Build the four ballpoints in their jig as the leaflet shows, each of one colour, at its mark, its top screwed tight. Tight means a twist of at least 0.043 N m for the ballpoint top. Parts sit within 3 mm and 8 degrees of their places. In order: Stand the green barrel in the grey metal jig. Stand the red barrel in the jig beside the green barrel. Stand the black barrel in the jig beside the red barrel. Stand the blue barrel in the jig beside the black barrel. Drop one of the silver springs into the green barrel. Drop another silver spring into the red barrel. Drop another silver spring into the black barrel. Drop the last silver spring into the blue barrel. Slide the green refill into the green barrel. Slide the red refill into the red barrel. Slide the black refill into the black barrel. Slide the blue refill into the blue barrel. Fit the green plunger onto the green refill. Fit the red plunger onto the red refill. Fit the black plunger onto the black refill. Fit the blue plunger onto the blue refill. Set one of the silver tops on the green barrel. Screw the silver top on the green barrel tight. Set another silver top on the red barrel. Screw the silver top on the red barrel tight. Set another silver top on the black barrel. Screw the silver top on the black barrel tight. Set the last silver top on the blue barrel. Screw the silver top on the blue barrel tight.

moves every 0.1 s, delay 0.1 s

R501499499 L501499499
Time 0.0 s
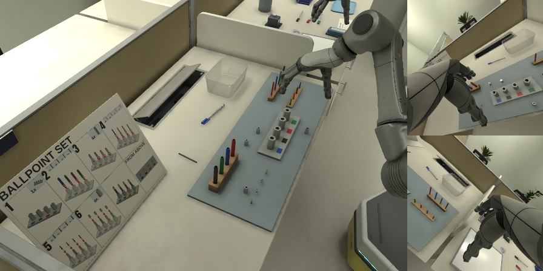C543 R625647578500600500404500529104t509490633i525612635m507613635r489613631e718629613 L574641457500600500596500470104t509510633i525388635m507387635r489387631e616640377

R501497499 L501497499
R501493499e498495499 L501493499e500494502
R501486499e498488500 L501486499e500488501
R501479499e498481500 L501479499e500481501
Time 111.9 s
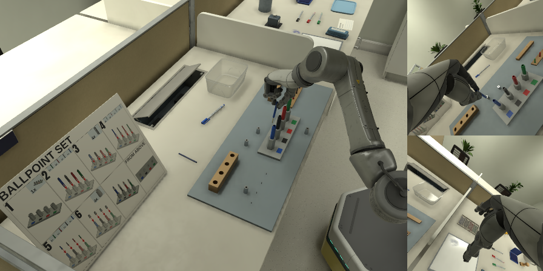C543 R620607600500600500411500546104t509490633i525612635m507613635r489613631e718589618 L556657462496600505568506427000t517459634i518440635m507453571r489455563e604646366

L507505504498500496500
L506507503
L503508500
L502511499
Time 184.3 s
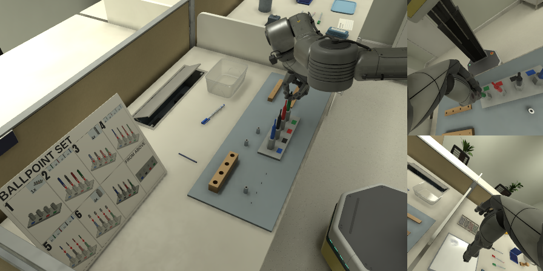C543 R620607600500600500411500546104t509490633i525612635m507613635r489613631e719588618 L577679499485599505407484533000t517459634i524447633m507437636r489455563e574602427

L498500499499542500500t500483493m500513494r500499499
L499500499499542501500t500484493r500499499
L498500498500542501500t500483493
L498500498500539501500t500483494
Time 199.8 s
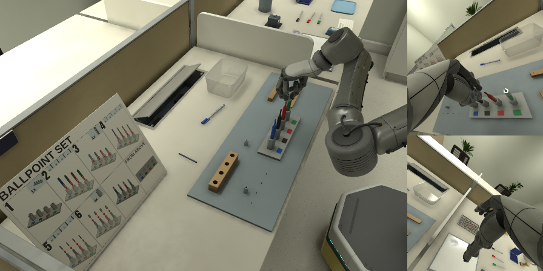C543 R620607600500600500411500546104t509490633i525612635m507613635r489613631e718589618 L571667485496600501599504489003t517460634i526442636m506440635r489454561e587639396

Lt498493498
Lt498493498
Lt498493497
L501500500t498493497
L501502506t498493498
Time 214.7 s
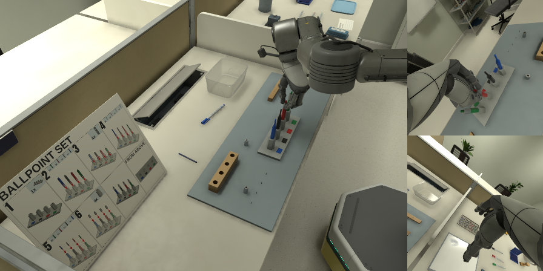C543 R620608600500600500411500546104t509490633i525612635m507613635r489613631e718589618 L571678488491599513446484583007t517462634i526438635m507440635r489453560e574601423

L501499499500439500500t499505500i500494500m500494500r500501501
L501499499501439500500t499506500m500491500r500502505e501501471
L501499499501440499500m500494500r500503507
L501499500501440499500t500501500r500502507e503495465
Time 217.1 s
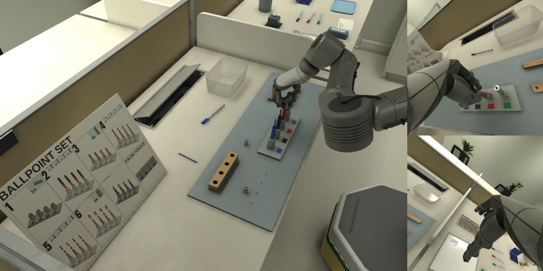C543 R620607600500600500411500546104t509490633i525612635m507613635r489613631e718589618 L571678488515599498598485491007t516463634i526440636m507440636r489457571e579620397

Lt501492498i499502499m500503498r500500498
L501499499500503500500t501489497i499502499m500504498r500500497
L501499500500521499500t501490497i499503499r500500497
L501499500500544499500t501490497i499505498m499506497r500500497e502482475
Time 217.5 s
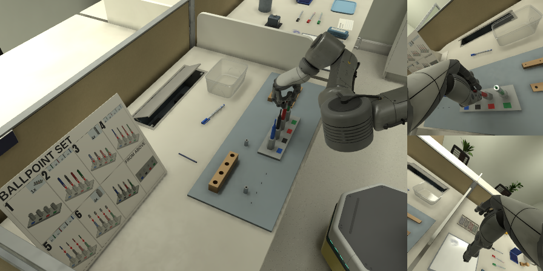C543 R620607600500600500411500546104t509490633i525612635m507613635r489613631e718589618 L571678488515599498598485487005t517461634i526440636m507439636r489456569e579620397

L501499500501557499500t501491497r500500497
L502499500501560499500t501491497r500500497e503474473
L502499499501561499500t500491498i499503499r500499497
L502499499501560499500t500491498r500499497
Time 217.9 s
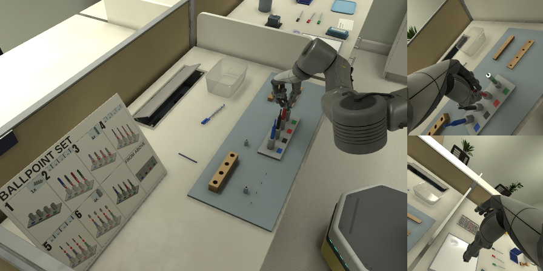C543 R620607600500600500411500546104t509490633i525612635m507613635r489613631e718589618 L571678488510599486560483422004t517461634i526441635m506439635r489456565e580612388

L502499499502558499500t500491497r500499497
L502499499502556499500t500491497
L501499499501555499500t500491497r500499498
L501499499500555499500t500491497
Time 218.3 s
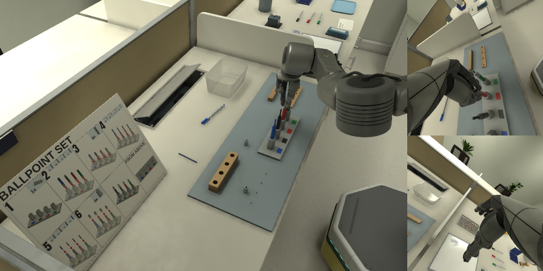C543 R620607600500600500411500546104t509490633i525612635m507613635r489613631e718589618 L571678488497599484484484403004t517461634i525441635m506440635r489455561e579600387

L502499499500556499500t500491497r500498499
L502499498500558499500t500491497
L502499498499560499500t500491497e493508539
L502499498499561499500t500491497
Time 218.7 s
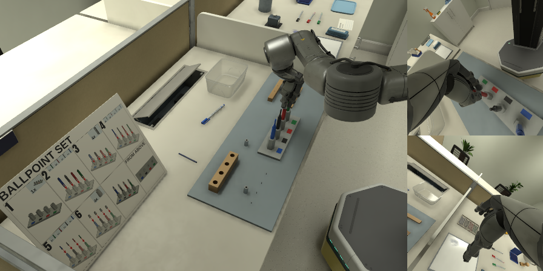C543 R620607600500600500411500546104t509490633i525612635m507613635r489613631e718588618 L571678488486599492419484444004t517460634i525441635m506439635r489453560e576599398

L502499498499561500500t499491497e495505543
L501500498499561500500t499491498
L500499497498560500500t499491497e498500538
L500499497498560500500t499491497
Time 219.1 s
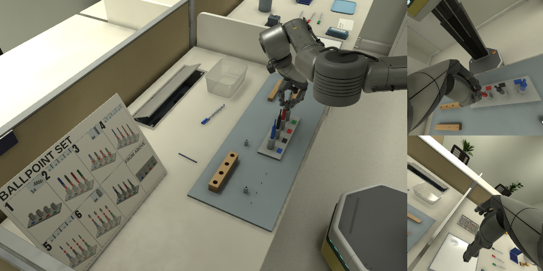C543 R620608600500600500411500546104t509490633i525612635m507613635r489613631e718589618 L571678488484599504402484514004t517461634i525441635m506440635r489453560e574601412

L500499498499561501500t499491497
L500499498499561501500t499491497e500496521
L499499498499548501500t499496499i500502500m500503499
L500499499499526501500t500500501i500500501m500501500
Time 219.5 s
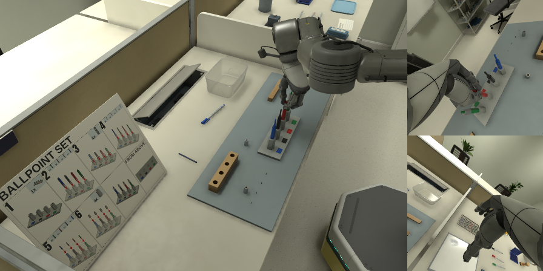C543 R620608600500600500411500546104t509490633i525612635m507613635r489613631e718589618 L571678488493599515455484588004t517461634i525441635m506440635r489453560e574600422

L500499499499495501500t500501500i500499500m500499500
L501500499499466500500
L501500499500447500500t500500499i500499499m500498500
L501500500500440500500t500501500i500498500e500503486
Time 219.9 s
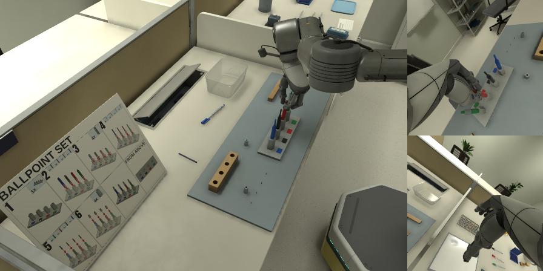C543 R620607600500600500411500546104t509490633i525612635m507613635r489613631e718590618 L571678488490599512440484578007t516462634i526440635m506438636r489453560e574600423

L502499499501439500500t499505500i500494500m500494500
L501499499501440500500t499507500i500492500m500494500r500502505
L501500499501440500500t499504500e502503468
L500499500501440499500t500501500i500497500r500501506
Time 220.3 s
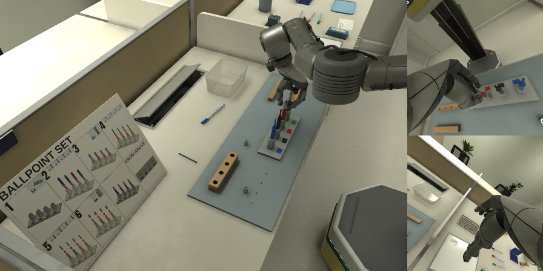C543 R620607600500600500411500546104t509490633i525612635m507613635r489613631e718589618 L571678488483599500402483507019t516468634i526433635m506432636r489454563e574601414

L500499500501439500500m501499500r500501506e505495462
L500499500502439500500r500501505
L500498500502441500500r500501503e507492464
L500499499502443500500r500501502
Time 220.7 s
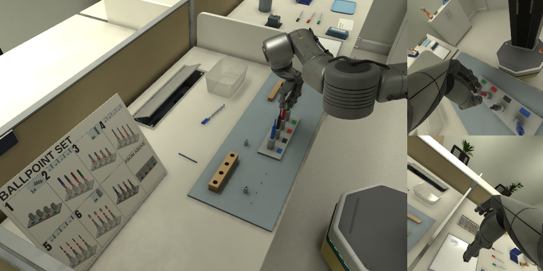C543 R620607600500600500411500546104t509490633i525612635m507613635r489613631e719588618 L571678488489599487431483430021t516468634i526431635m507431636r489456570e576599399

L500499500502445501500
L501499500502446501500e508514476
L501499500501445500500e508528481
L501499499501443501500
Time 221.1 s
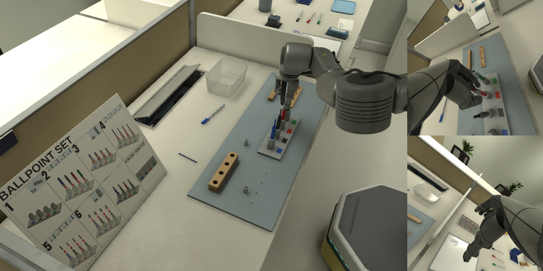C543 R620607600500600500411500546104t509490633i525612635m507613635r489613631e718589618 L571678488501598483500483402021t516468634i526431635m507431636r489457571e579599388

L500499499501441501500
L500499500501440502500
L500500500501439502500
L500500500500439502500e497528529
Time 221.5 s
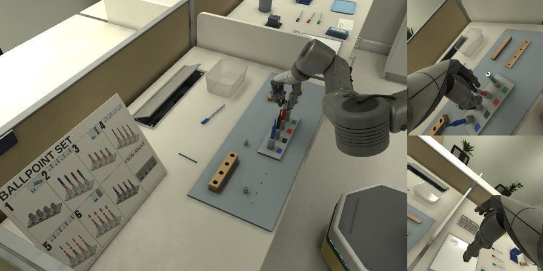C543 R620607600500600500411500546104t509490633i525612635m507613635r489613631e718589618 L571678488513599489573483434021t516468634i526431635m507431636r489457571e581612386

L500499500500445501500t500498500i500501500m500503499e494515533
L501498500499466501500t501495500i500504500m500506499
L501499499499486501500i500504500m500505500
Lt501496500i500505500m500504500
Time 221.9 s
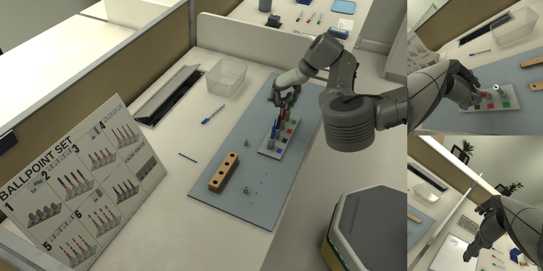C543 R620608600500600500411500546104t509490633i525612635m507613635r489613631e718589618 L571678488516599499598484490014t516465634i526434635m507435635r489457571e579619396

Lt501496500i500505500m500505500
Li500505500m500505500
Li500505500m499500500
Lt500499500i500501500m500502499
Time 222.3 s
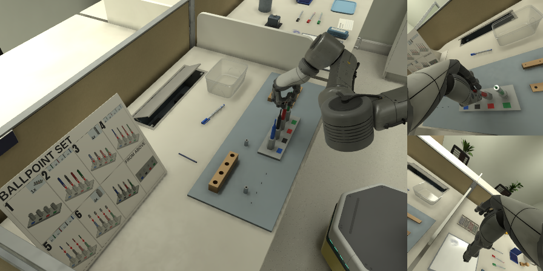C543 R620607600500600500411500546104t509490633i525612635m507613635r489613631e718589618 L571678488516599499598484491007t516462635i526439636m507438636r489457571e579619397

Lt501494498i499501499m500504498r500500499
L501499499500505500500i499501499r500500497
L501499500500524500500t501493498i499502499e501490487
L501499500500545500500t500493498i499503499m499505498r500500497
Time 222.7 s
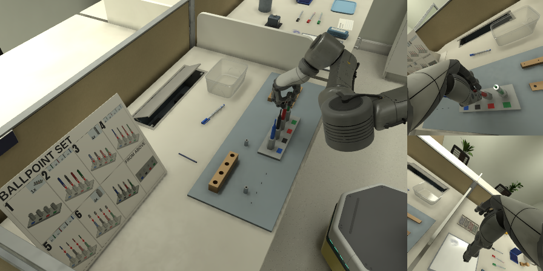C543 R620607600500600500411500546104t509490633i525612635m507613635r489613631e718589618 L571678488516599498598484485006t517461634i525439635m507438635r489457569e579619396

L501499500500555500500t500493498r500500497
L502499499501557500500t500492498i500504499r500500497e502474478
L502499499501557499500t500491497m500505498r500500497
L502499499501557499500t500491497i499504498r500499497
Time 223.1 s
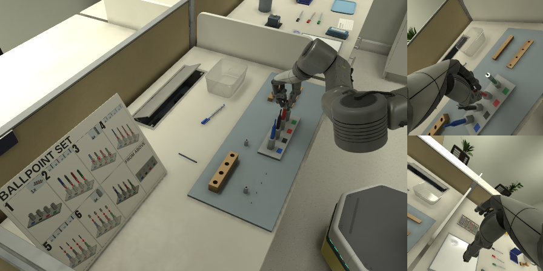C543 R620607600500600500411500546104t509490633i525612635m507613635r489613631e718589618 L571678488509599486560483422005t517460634i526440635m506439635r489457566e580611388

L501499499501556499500t500491497r500499497
L501499499502555499500t500491497r500499497
L501499498501554499500t500491497r500499498
L502499498501554499500t500491497
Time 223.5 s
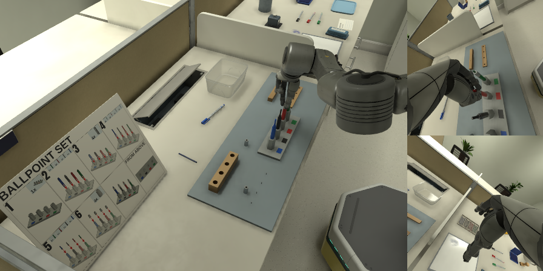C543 R620607600500600500411500546104t509490633i525612635m507613635r489613631e718589618 L571678488497599484486484402005t517460634i525440635m506439635r489455562e579599388

L502499498500556499500t500492497r500498499
L502499499500557499500t500492497
L502499499499557499500t499492497
L502499498499557499500t499492498e494509540
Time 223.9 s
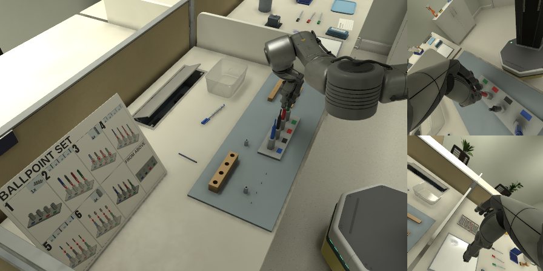C543 R620607600500600500411500546104t509490633i525612635m507613635r489613631e718589618 L571678488487599492421484441005t517460634i525440635m506439635r489453560e576598397

L501499498499558499500t499492498
L501499498499558500500t499491497e496502542
L501499498498557500500t499491497
L501499498498557500500t499491497
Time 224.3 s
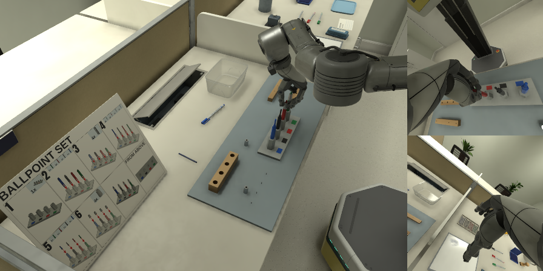C543 R620608600500600500411500546104t509490633i525612635m507613635r489613631e718589618 L571678488484599504403484516004t517460634i525439635m506440635r489453560e574600412

L500499497499558500500t499491498i499505499e500499530
L500499497499555501500t499492498m500502499
L500498498499537501500t499491497i499507498
Lt498492497
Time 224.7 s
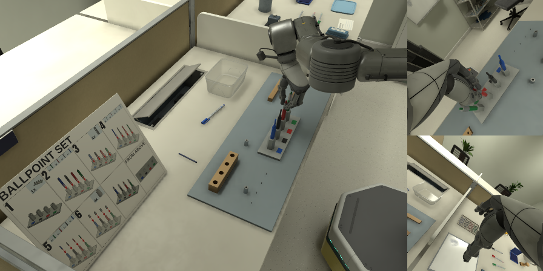C543 R620607600500600500411500546104t509490633i525612635m507613635r489613631e718589618 L571678488491599513442484580003t517459634i526438636m506443634r489453560e574600422

L500499498t498493498
Lt498495499m501499501
L500499498500501500500t498496499i499505499
Lt499498499i500502499m500499500
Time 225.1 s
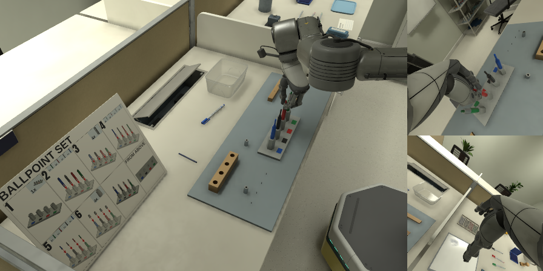C543 R620607600500600500411500546104t509490633i525612635m507613635r489613631e718589618 L571678488492599513447485583003t517460634i526438636m506443634r489453560e574600423

Lt500500499i500499500
hold
L501499498500501500500t500500499i500499500m500498500
Lt500501500i500499500
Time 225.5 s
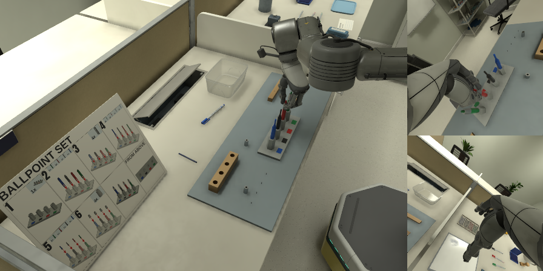C543 R620607600500600500411500546104t509490633i525612635m507613635r489613631e718589618 L571678488492599513447485584006t517461634i526437636m506442634r489453560e574600423

L500499499500498501500t500502500i500497500m500496500
L500501499500478501500t499506501i500494500m500490501r500501503
L501503498500456500500t499506500r500502506
L502504497500442500500t499504500i499497500r500503507e500506481
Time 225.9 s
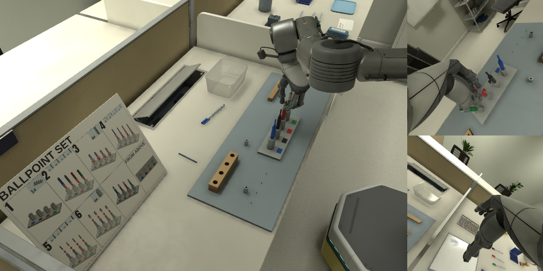C543 R620607600500600500411500546104t509490633i525612635m507613635r489613631e718589618 L571678488490599512439484578013t516464634i526434636m506437634r489454561e574600423

L501503498500441500500t500497500i499503500m501501501r500502508e500503477
L501501498501459500500t501495500i500506499m501504500
L501500498501482499500t501495500i500506499m500505500
Lt501496500i500506500m500505500
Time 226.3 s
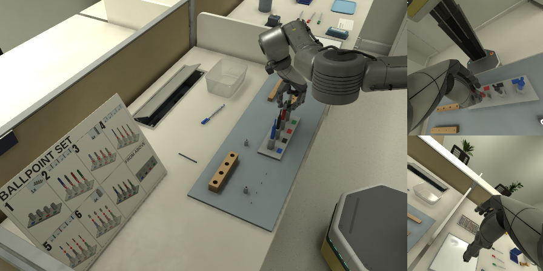C543 R620608600500600500411500546104t509490633i525612635m507613635r489613631e718589618 L571680487484599502403484517015t516465634i526434636m507434635r489457571e574601414

L500499500501499500500t501497500m500505500
Lt500501500i500505500m500500499
Li500506500m500499500
L501500498t500497499i500501499m500502499
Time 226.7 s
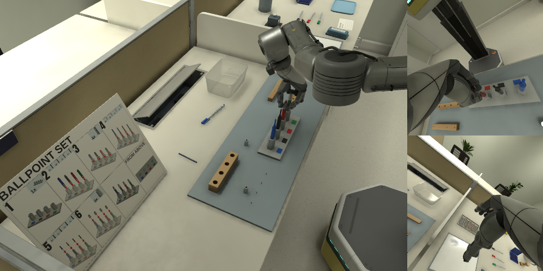C543 R620607600500600500411500546104t509490633i525612635m507613635r489613631e718589618 L571679488484599502402484513008t516464634i526441636m507437635r489457572e574601413

Lt501491498i499502499m500506499r500500498
Lt501491498i499501499r500500497
Lt501491498i499503499m499505498r500500497
L500499499500499500500t501491497i499504498m499506497r500500497
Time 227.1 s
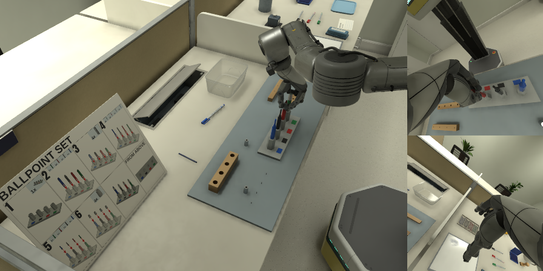C543 R620607600500600500411500546104t509490633i525612635m507613635r489613631e718589618 L571680487484599502402484513005t517462634i525442635m507438636r489457569e574602413

Lt501489497i499505498m499507497r500500497
Lt501487496m500508497r500500497
L501499499500511500500t501487495m500508496r500500497
L500499499500528500500t500487496m500510496r500499497
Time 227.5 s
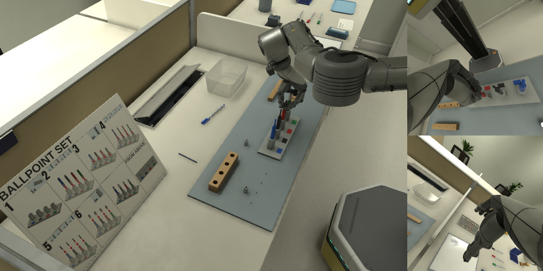C543 R620607600500600500411500546104t509490633i525612635m507613635r489613631e718589618 L571680487484599502402484512003t517460634i525444634m507438636r489457566e574602413

L500499499500539500500t500487495r500499497e500501522
L500499499499541500500t500485495i499505498m499512495
L500499499499541500500t501482493m499512494r500499498
L500500498500542500500t500485495m499511495e500497518
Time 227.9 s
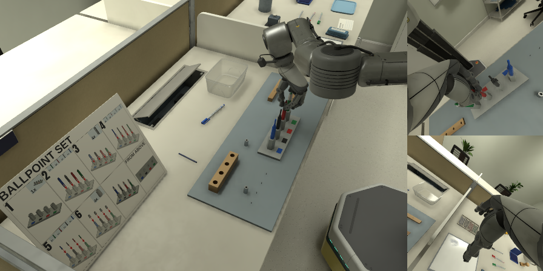C543 R620608600500600500411500546104t509490633i525612635m507613635r489613631e718588618 L571679488488599510422485561003t517460634i526444635m507439636r489455562e574602419

L500500499500542501500t500482494m499511495r500499499
L500499499500541501500t501481493i498507497m500511495r499498499
L500499499500529501500t500481493
L500499498500514501500t500482493m500511494
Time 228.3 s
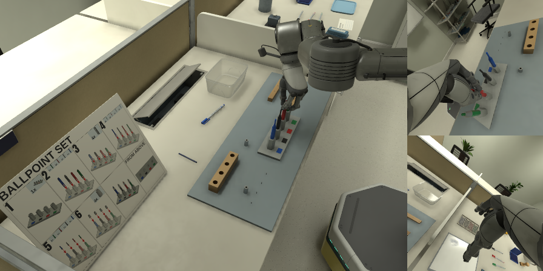C543 R620607600500600500411500546104t509490633i525612635m507613635r489613631e718589618 L571680488496599515469485594002t517460634i526443635m506440635r489453560e574600424

Lt500482493
Lt500482493m500510495
Lt500482493
Lt500482493
